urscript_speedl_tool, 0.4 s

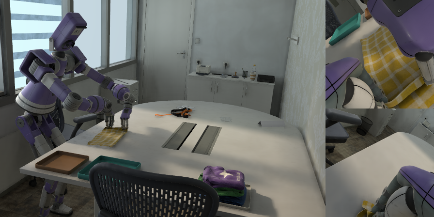R -355 753 2261, 1 100 1, 14 -1 99, 0, tips 14 37 125, 20 50 125, 4 51 126, -13 47 122. L -239 752 2244, 1 100 1, 11 -2 99, 0, tips 15 -38 126, 20 -52 126, 4 -51 126, -13 -47 121. Base. Camera 782, 1 26 97, 100 -6 0

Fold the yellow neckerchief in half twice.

speedl(in_tool([0.000, -0.016, -0.052, -0.04, 0.00, 0.00]), a=5) # right
rq_move(255) # right
set_thumb([0.000, 0.000, 0.000]) # right
set_index([0.000, 0.000, 0.000]) # right
set_middle([0.000, 0.000, 0.000]) # right
set_ring([0.000, 0.000, 0.000]) # right
speedl(in_tool([-0.001, -0.016, -0.050, -0.05, 0.00, 0.00]), a=5) # left
rq_move(255) # left
set_thumb([0.000, 0.000, 0.000]) # left
set_index([0.000, 0.000, 0.000]) # left
set_middle([0.000, 0.000, 0.000]) # left
set_ring([0.000, 0.000, 0.000]) # left
set_base([0.000, 0.000, 0.000])
